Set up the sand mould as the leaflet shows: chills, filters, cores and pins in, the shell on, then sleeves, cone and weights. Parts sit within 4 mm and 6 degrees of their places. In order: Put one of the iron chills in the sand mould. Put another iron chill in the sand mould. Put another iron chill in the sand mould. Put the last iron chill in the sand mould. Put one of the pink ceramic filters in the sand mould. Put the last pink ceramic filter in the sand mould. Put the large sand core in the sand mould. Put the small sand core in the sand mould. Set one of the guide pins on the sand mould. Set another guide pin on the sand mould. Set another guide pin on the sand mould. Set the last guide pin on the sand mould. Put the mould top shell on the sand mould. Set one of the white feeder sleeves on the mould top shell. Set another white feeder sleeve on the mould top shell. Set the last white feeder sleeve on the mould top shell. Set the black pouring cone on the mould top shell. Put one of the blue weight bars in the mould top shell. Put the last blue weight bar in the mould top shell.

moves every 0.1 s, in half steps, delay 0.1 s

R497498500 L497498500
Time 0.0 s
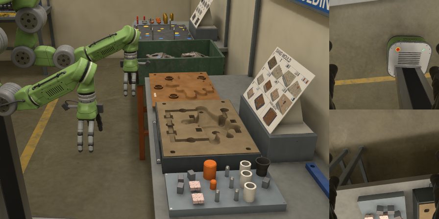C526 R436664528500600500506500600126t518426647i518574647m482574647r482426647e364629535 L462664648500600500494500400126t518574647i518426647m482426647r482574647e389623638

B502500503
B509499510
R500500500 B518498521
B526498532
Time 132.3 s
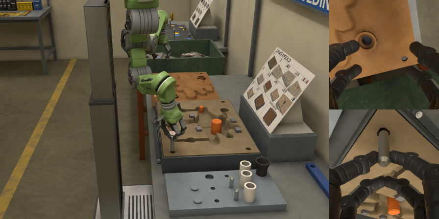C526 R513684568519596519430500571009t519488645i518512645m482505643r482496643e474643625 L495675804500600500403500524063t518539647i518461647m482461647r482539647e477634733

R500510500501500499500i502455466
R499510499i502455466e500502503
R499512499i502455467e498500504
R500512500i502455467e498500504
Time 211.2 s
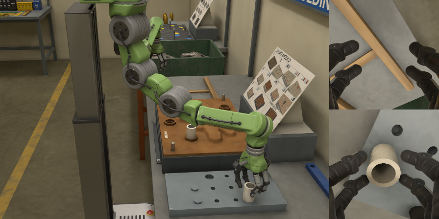C526 R578702507500600501443500582041t519472647i518529646m482528647r482471647e511636545 L488676757500600500415500553063t518539646i518460646m482461646r482539647e468634686

hold
R499500501499498501500t500504500i500498501m500497500r500503500
Rt500509500i500492501m500491500r500509500
R499500499500500500500t500512500i500488500m500488500r500513500
Rt500506500i500489500m500494500r500506500
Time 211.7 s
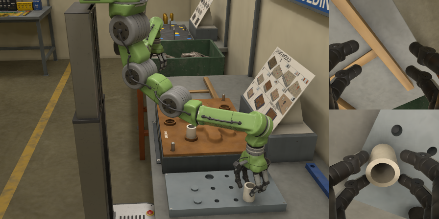C526 R578702507500600500442500582035t519476647i518527647m482525647r482474647e511636545 L488676757500600500415500553063t518539646i518460646m482461646r482539647e468634686

Rt500501500i500497500m500499500r500506500
Rt500507497i500491497m500490496r500509497
Rt500514494i500482492m500480492r500518492
Rt500519491i500475488m500473488r500525488
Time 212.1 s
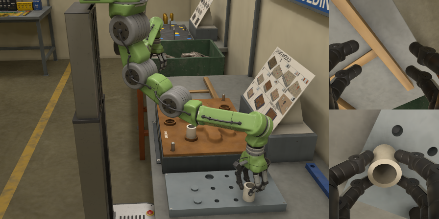C526 R578702507500600500443500582023t519481647i518520647m482520647r482481647e511636545 L488676757500600500415500553063t518539646i518460646m482461646r482539647e468634686

Rt499518492i500476489m500475489r500523489
Rt499517493
Rr500522490
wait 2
R497466500
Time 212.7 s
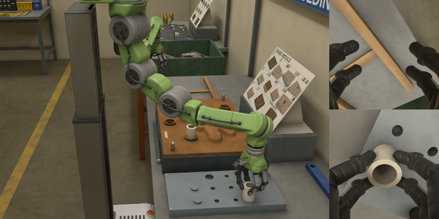C526 R578703507500600500443500582020t519483646i518519646m482518646r482483646e511636545 L488676757500600500415500553063t518539646i518460646m482461646r482539647e468634686

R497434503501502499500
R498412515
R497414535
R499434566
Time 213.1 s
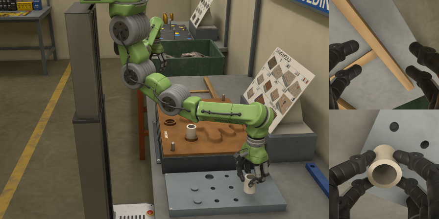C526 R578689509501600501444500583020t519483646i518519646m482518646r482483646e510632547 L488676757500600500415500553063t518539646i518460646m482461646r482539647e468634686

R499462596
R499482610
R499490613
R499492613
